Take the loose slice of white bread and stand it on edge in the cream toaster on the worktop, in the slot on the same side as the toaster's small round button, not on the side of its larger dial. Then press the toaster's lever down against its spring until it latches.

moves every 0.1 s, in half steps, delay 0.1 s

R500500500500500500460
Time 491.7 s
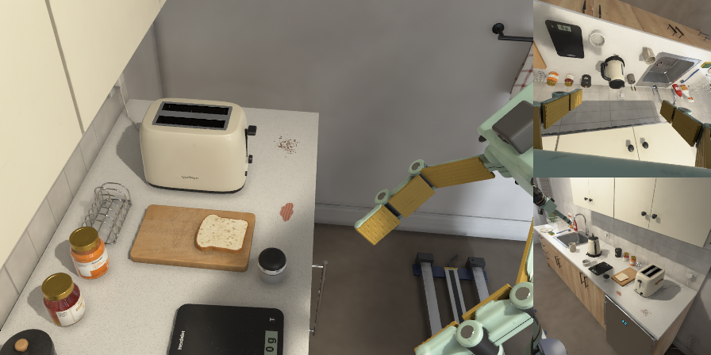C541 R530601331431568476510475404176e682488397

R497500508500502500460
R492498523498504500460
R482498546498510502500
R475498569496514502460
R468498587496518502460
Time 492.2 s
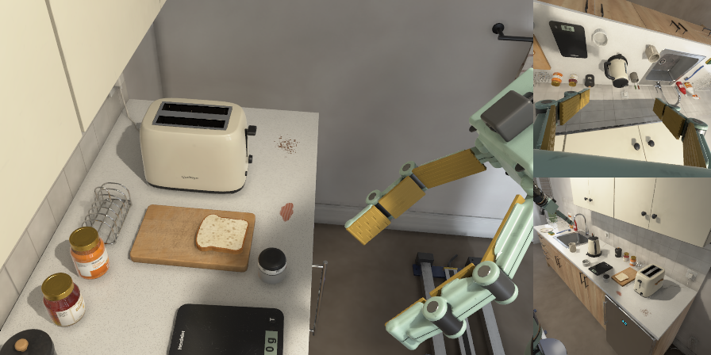C541 R527601338429567478506474404143e683488397

R466496606496522504460
R469494614496524504460
R471492619494526505474
R474490621494526505500
R478492623494526505500
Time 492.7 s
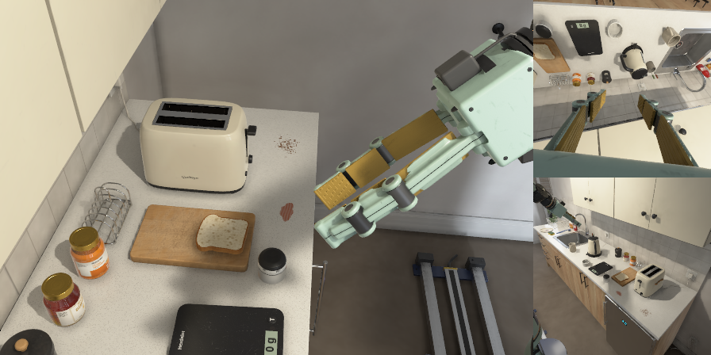C541 R519602366423563488488467406081e683488398

R480490623496526504500
R482488626494526503500
R486486626494528503500
R488488626494526503500
R488488626492526503500
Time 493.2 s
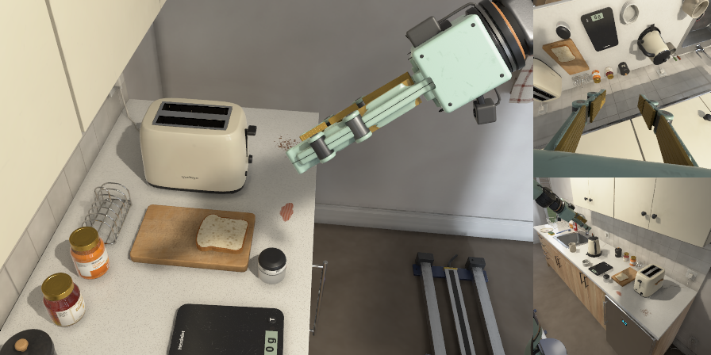C541 R515602396420560499471459414081e682488398

R490492626492526501500
R490496626490526501500
R488500626488524499500
R482508626485522495500
R477518619483522494500
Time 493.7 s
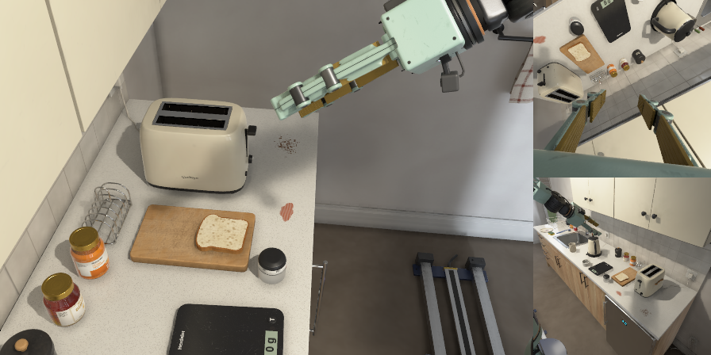C541 R512606424420560506456450425081e675489399

R471536617481522490500
R461562620479524486500
R457586611478522482500
R456598589480518482500
R460596562482514482500
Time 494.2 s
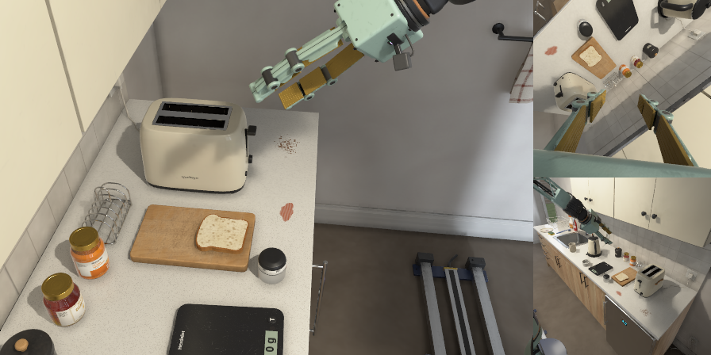C541 R505618447428569506442444441081e659490406

R466596543486512483500
R465602538488510483500
R469606533488508481500
R474608527488508481500
R478610524488506481500
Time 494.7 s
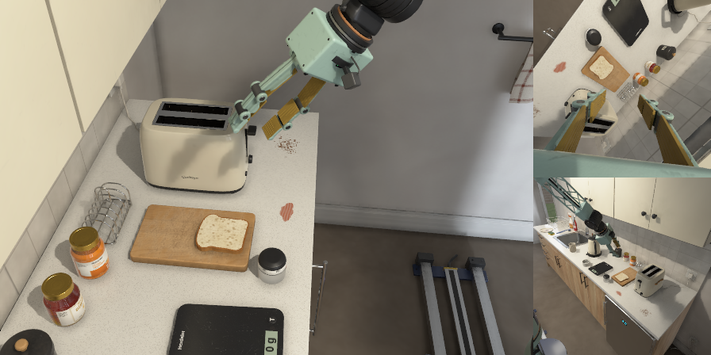C541 R496644458440580500429447453081e631499420

R482612520490506481500
R486612519492506481500
R489612515492506483500
R493612513492506481500
R497612512492506481500
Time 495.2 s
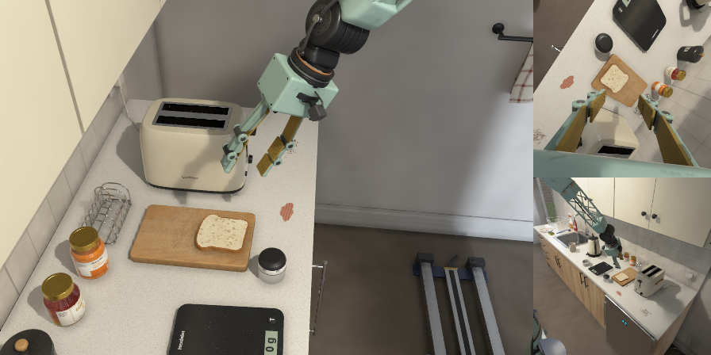C541 R492674463455589495419456462081e607512432

R501612510494506480500
R505608508494506482500
R507598507496506484500
R507576507499504486500
R506554503499502490500
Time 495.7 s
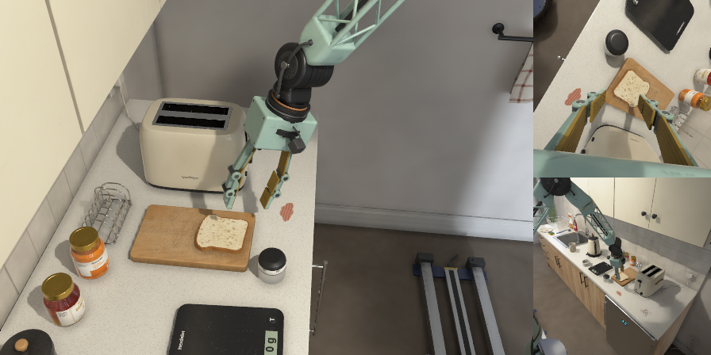C541 R493702465471595491410469468081e584530442

R504530502
hold
hold
hold
R500502498
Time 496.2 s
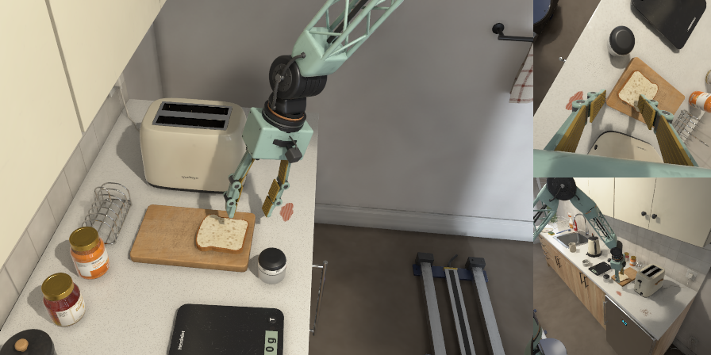C541 R493706465473596491410471469081e582532443

R495508492
R490516485
R488530481
R490538481
R493538487
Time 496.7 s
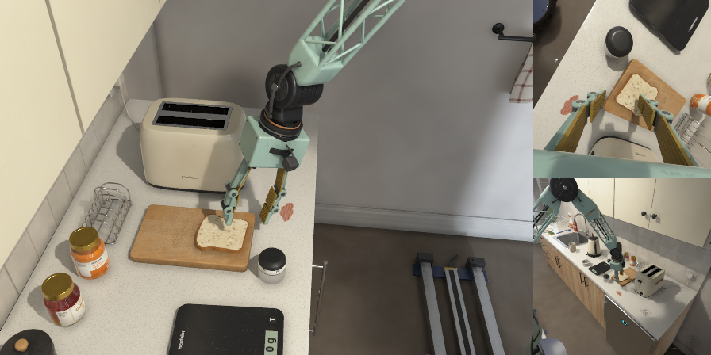C541 R491711462473596491409471469081e579534443

R495534492500500500500
R498528498
R502524500
R520516496
R538504494
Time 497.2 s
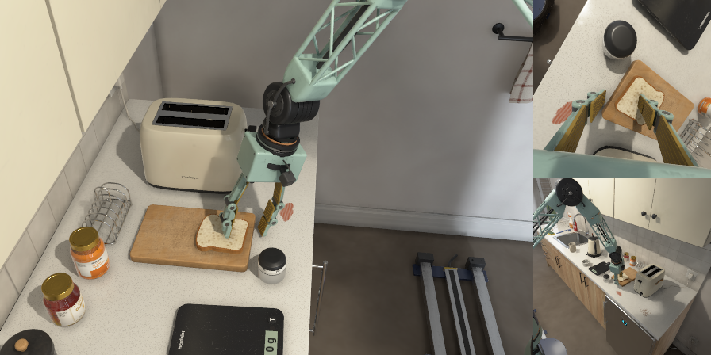C541 R491719461473596491409472469081e574539443

R551500491
R551500491500500500496
R535500491496500502500
R516496494493502509500
R506498497491502511500
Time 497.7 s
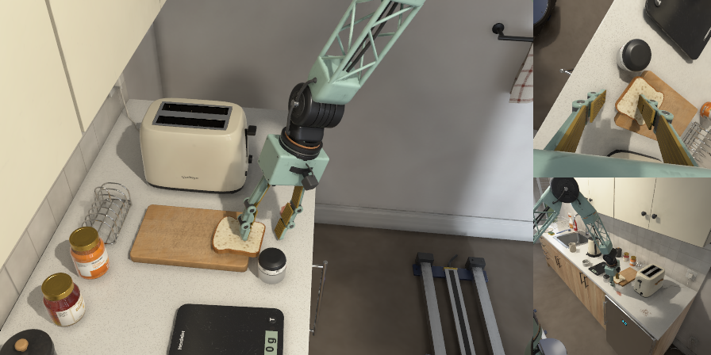C541 R501718459470595490410469470078e578535444

R502496500491502513500
R504494498489500515492
R506494499490502517500
R508494499490502519500
R508494499488502519489
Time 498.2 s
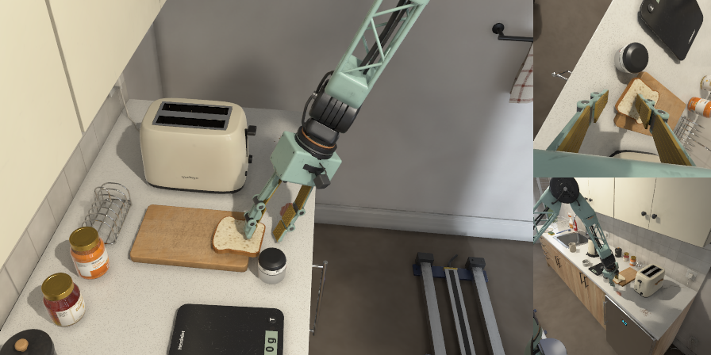C541 R503717458458590484414456474069e581534449

R510498499486502523500
R512498501483504530486
R514502499481504534500
R512506499481504534488
R512510495481502534500
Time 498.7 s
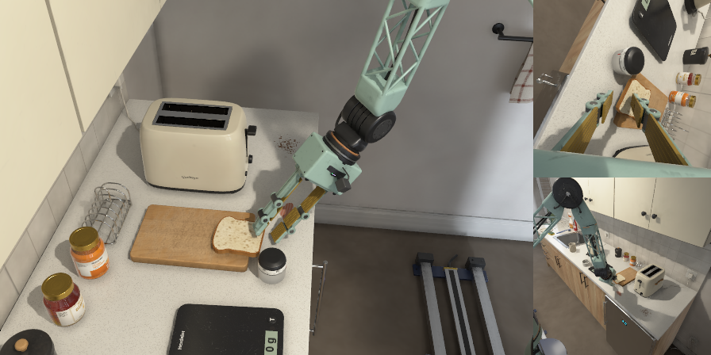C541 R505717458439575476426434484043e584538460

R510510495479502536494
R507512493479504536500
R505512491479504536500
R505508489479502534500
R503506492481502532500
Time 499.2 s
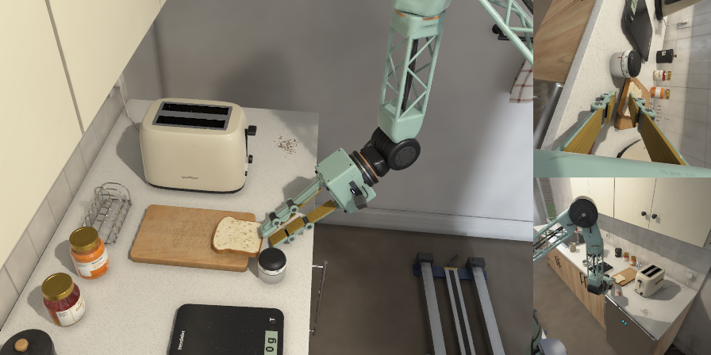C541 R507719457418548469450414498032e577561482

R501504492483502528500
R499504492488500521500
R499502494491498513500
R502500496
hold
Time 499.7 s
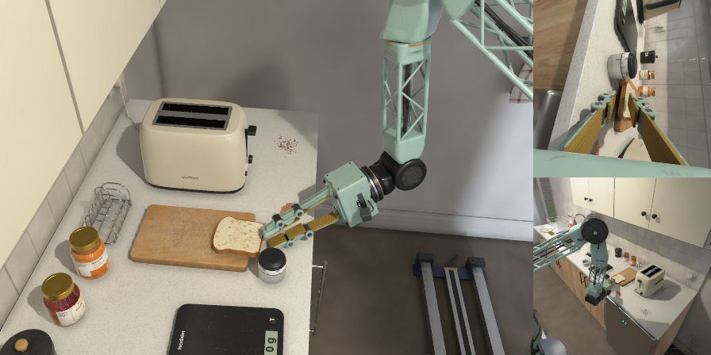C541 R508720456412533467463407506032e574574491

hold
hold
hold
R492500501
R484500504
R476500504
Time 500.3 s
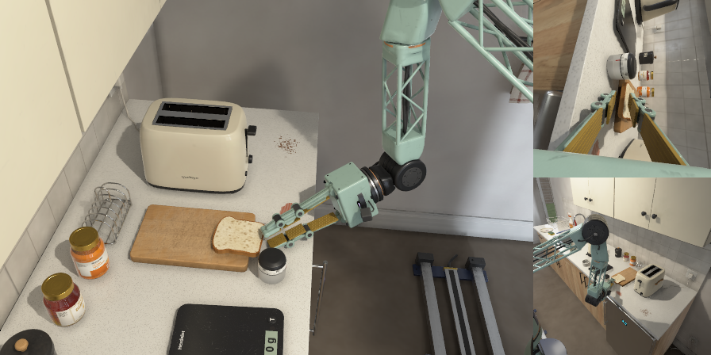C541 R507720456412533466463407507032e574575491

R474500505
R474500505
R476498504
R486488501
R496478498500502500489
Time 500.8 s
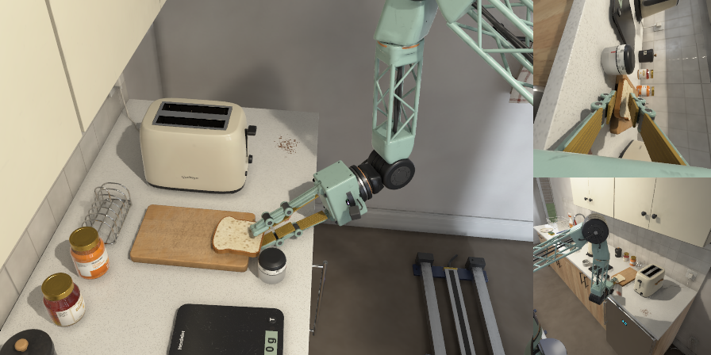C541 R501720457412533466463407507032e572574488

R502480500
R502490500502502500479
R500500500500500500500
R502500498
hold
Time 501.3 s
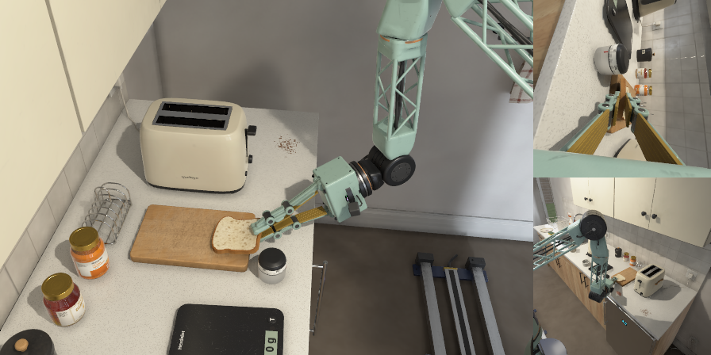C541 R500716456412533467463407507012e573571487

R502498498
R500496500
R498494500
R498486500502502498500
R498478500504504496500
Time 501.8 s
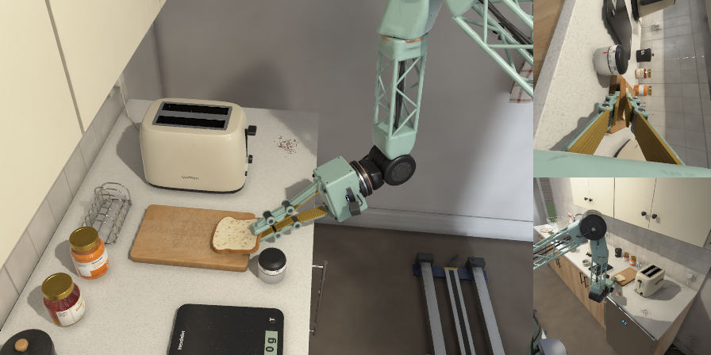C541 R501716456412533466463407507011e573570486

R496462502505506493500
R492450505507508489500
R488434505509512485500
R487422507511514485500
R483414512510518483500
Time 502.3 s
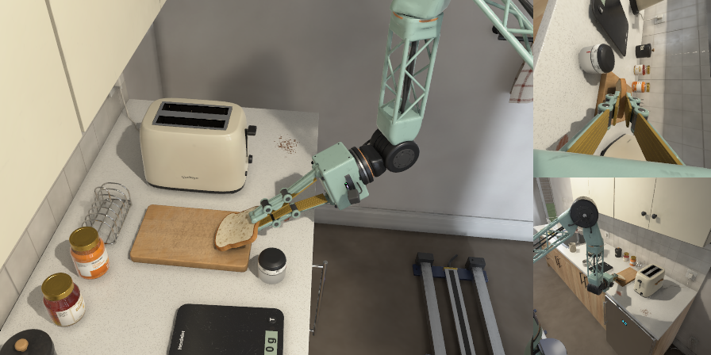C541 R499705457412540473457410505011e579554476

R482410518510522483500
R478406520508526483500
R471406529506530483500
R467404533502536484500
R467406537499538486500
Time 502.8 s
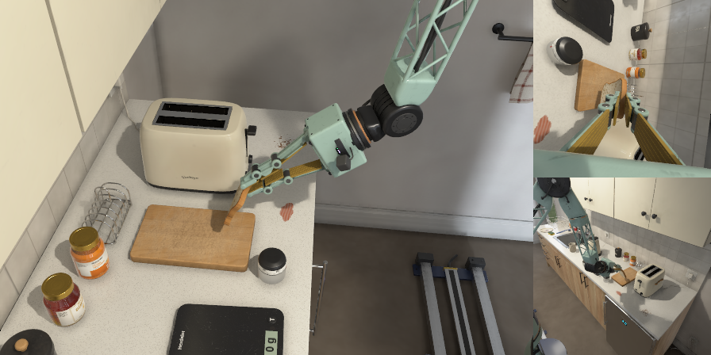C541 R493680463416554495446417510011e598521446

R466414542495540486500
R464426546491540489500
R464434544489540491500
R466442543487538491500
R466448543485538493500
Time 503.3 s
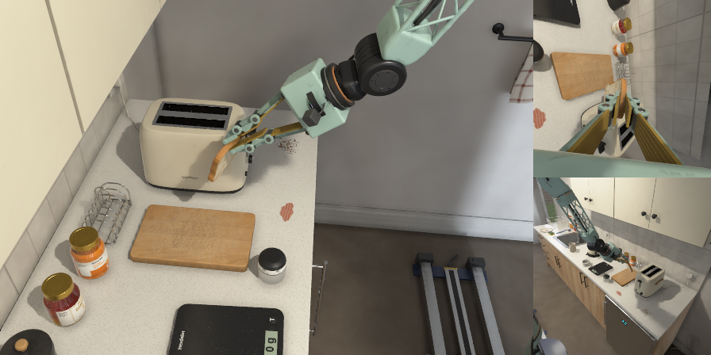C541 R485662473423562514444424533011e608511433

R464456544483538494500
R464462544482536496500
R466464543480534496500
R466470547480534496500
R466474547478532498500
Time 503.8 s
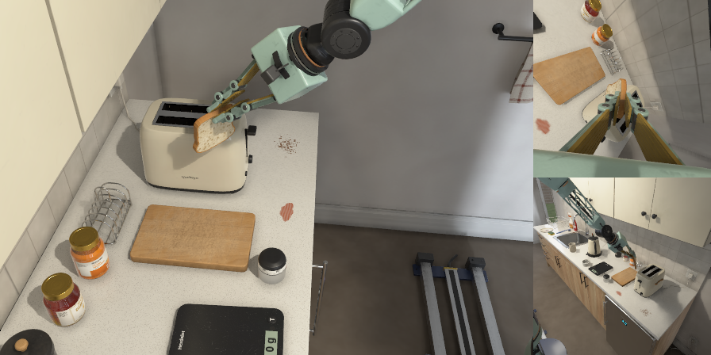C541 R476651485435571526456437564011e609510429

R467476549476530498500
R469480553476530498500
R469486549474530499500
R468488543474530501500
R468490543474528501500
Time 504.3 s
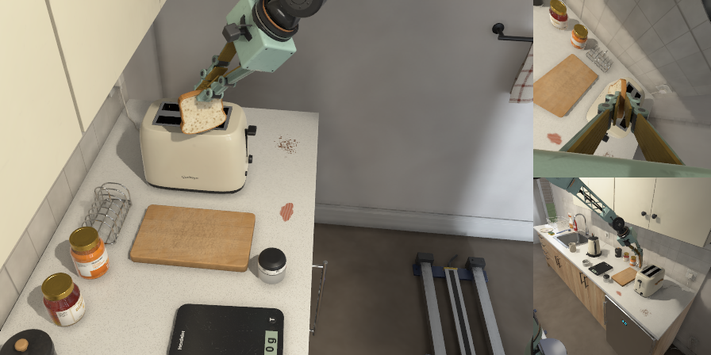C541 R468646495443578525473453584011e605513433

R468494541474526501500
R466498542472526501500
R468500543472526501500
R468500539472522501500
R469502535474520501500
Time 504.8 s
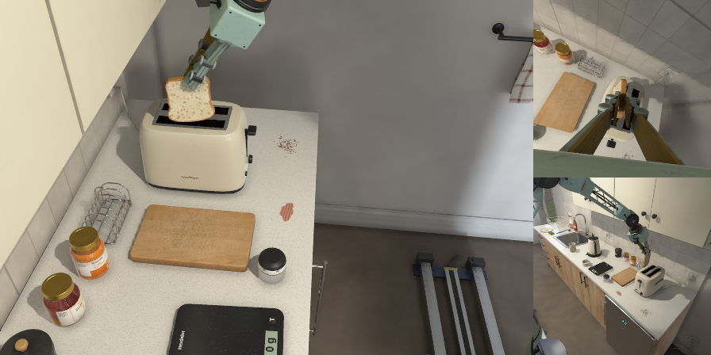C541 R460644506450585518495477597011e596521442

R475504531476516502500
R480504522480512504500
R484504518486510503500
R487502513490508503500
R491502509492504501500
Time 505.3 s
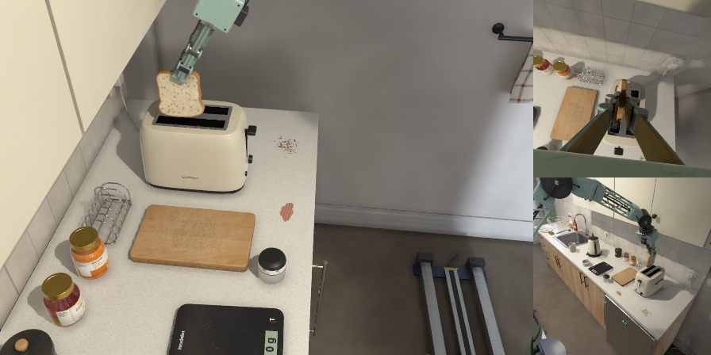C541 R454645513452588507509497600011e589529452

hold
hold
hold
R500500500
hold
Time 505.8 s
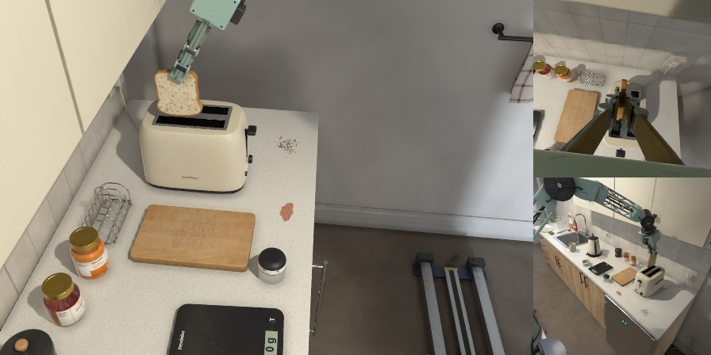C541 R453645514452588505511500599011e588531454

hold
hold
hold
R500512498
R498526498
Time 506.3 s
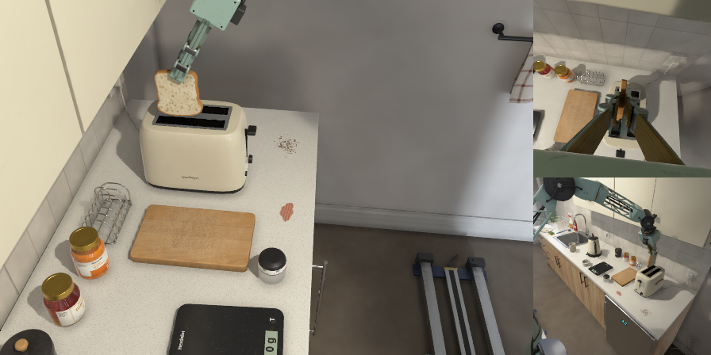C541 R453645514452588505511500599011e588531454

R498536498
R500540498
R501540492
R499544488
R497546488
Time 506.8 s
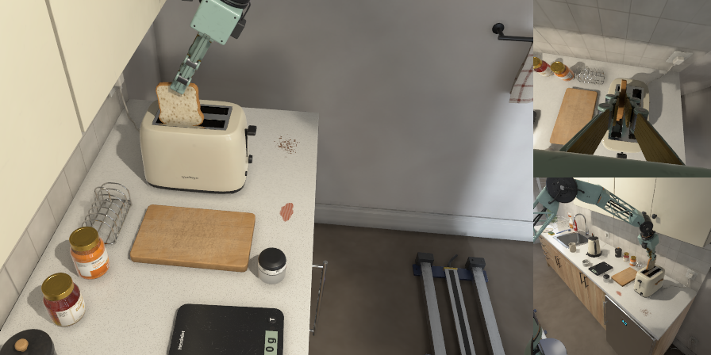C541 R452654513452588505510500599011e586533454

R499544492
R500538496
R502534498
R500530500
R500524500
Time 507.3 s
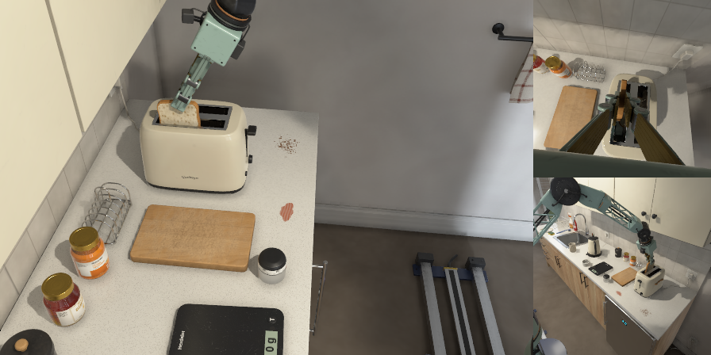C541 R452665512452588505511500599011e583536455

R500512500
hold
hold
R500500500500500500521
hold
hold
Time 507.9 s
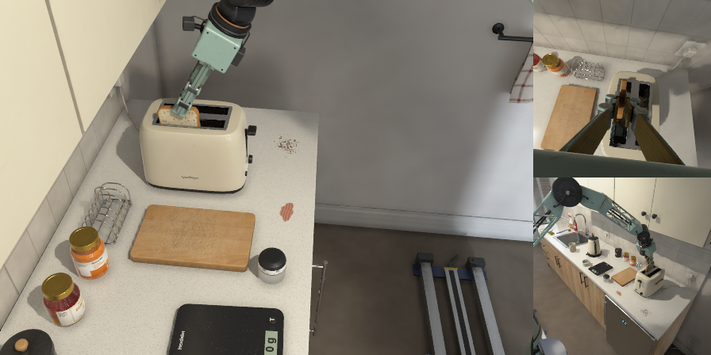C541 R452668512452588505511500599011e582537456

hold
hold
hold
hold
R506490499
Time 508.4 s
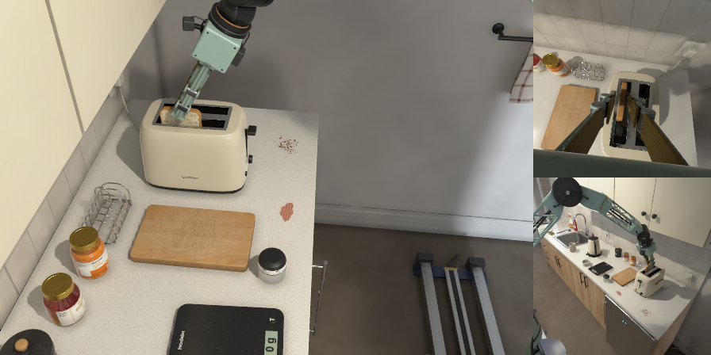C541 R452668512452588505511500599032e582537456

R514476501
R534460501
R553454503500500500467
R577458507
R595466511500500500500
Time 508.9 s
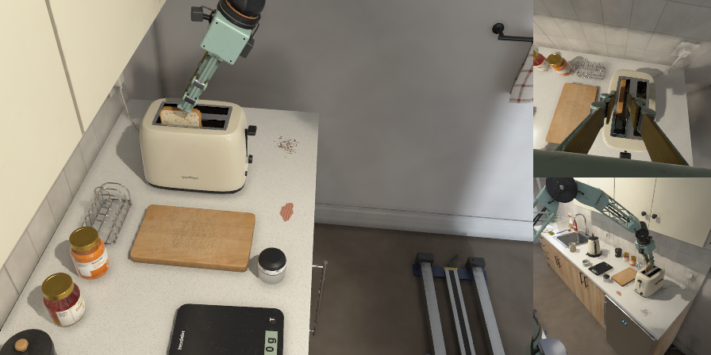C541 R458661512451587505511500599032e588531454

R606482512
R606496512498500500500
R604516512498500500500
R600534512
R583560508
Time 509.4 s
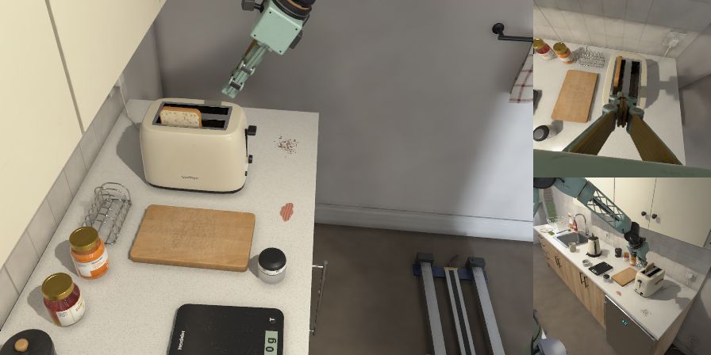C541 R484658515449586506511499599000e606518453

R563582508498500498500
R539596504
R520592502500500498500
R506578499
R502562500
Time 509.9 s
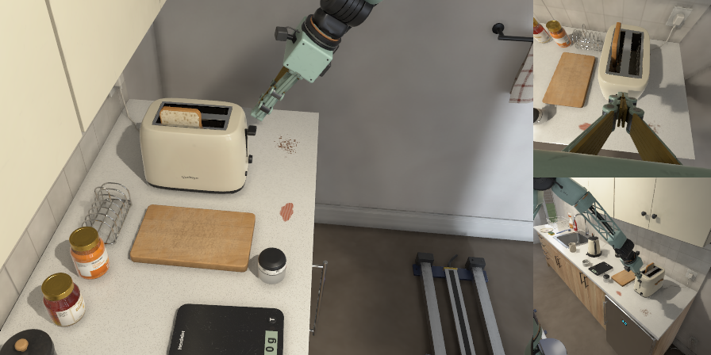C541 R498677516448585505511500599000e607521459

R502550498
R500546498
R500546500
R500544500
R500546500
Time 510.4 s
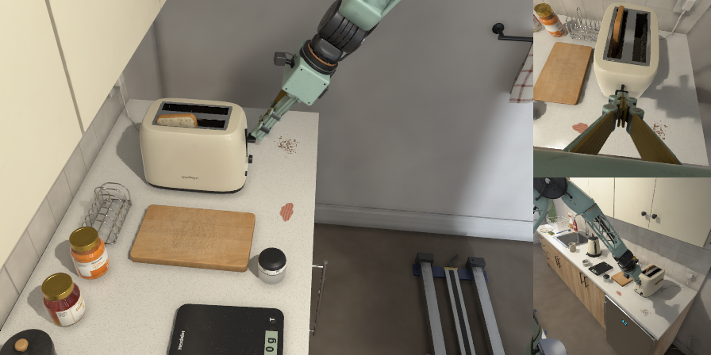C541 R499691516449586506511500599000e600528464

R500546500
R500542500
R502534500
R502522498
hold
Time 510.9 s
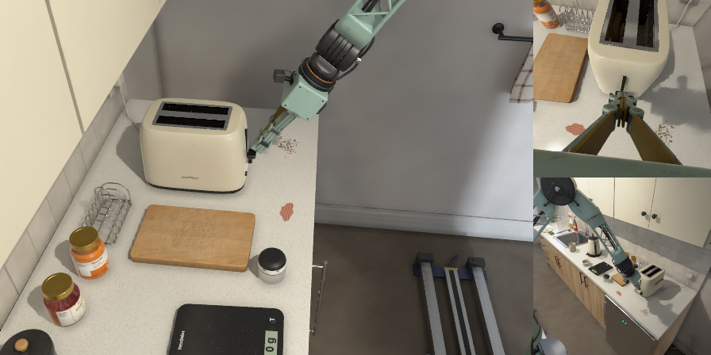C541 R499702516449586506511500599000e595534468

hold
R500500500
hold
hold
R504488500
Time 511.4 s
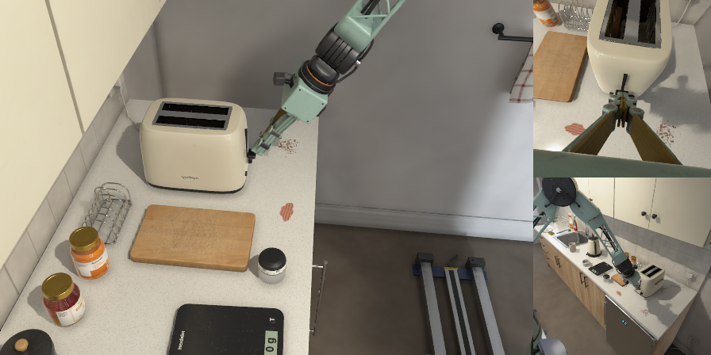C541 R499702516449586506511500599000e595534468

R512474499
R528454497
R542442496500500500540
R556430495500498500540
R568426493498498498540
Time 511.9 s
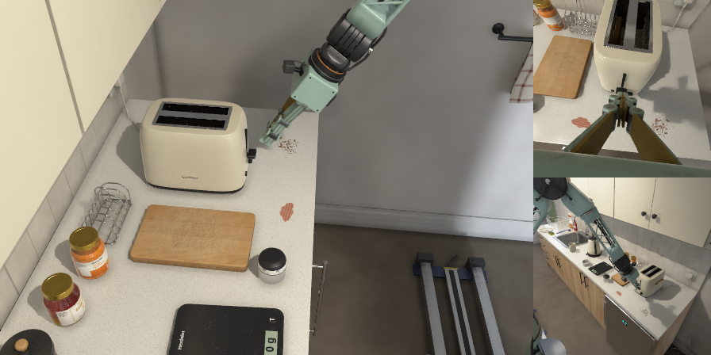C541 R507690515448585506511499599005e605524464

R568432493498500498540
R562446492498500498540
R546462496500500498540
R532476497500500498532
R516490496
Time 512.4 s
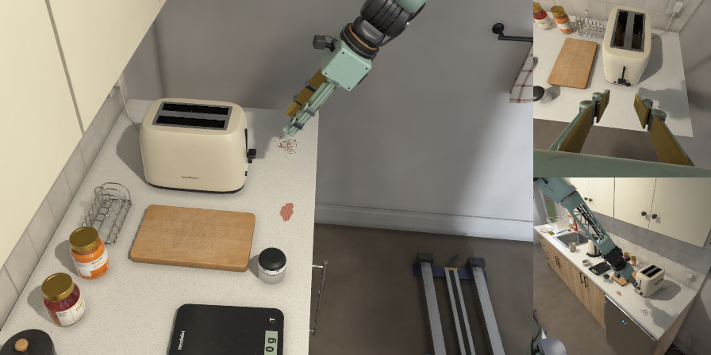C541 R520677514448585507511499599070e618515458

hold
R500502500498498498500
R500502500
hold
hold
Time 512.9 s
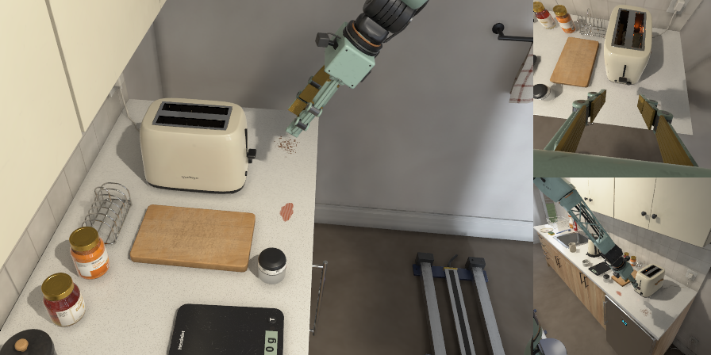C541 R521677514449586505510500599080e619514457

hold
hold
hold
hold
hold
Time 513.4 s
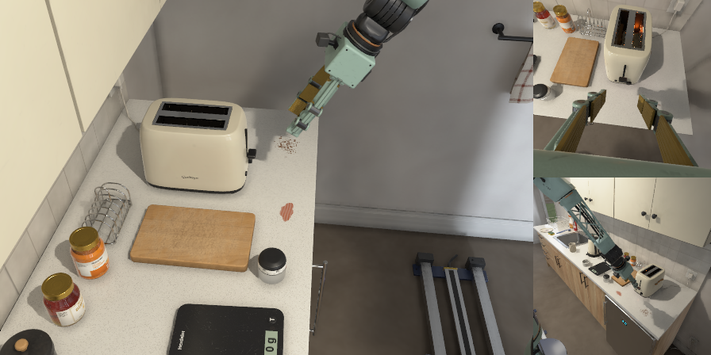C541 R521677514449586505510500599080e619514457

hold
hold
hold
hold
hold
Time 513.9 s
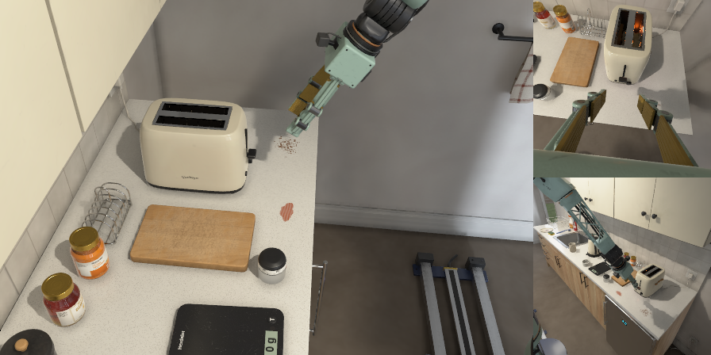C541 R521677514449586505510500599080e619514457

done
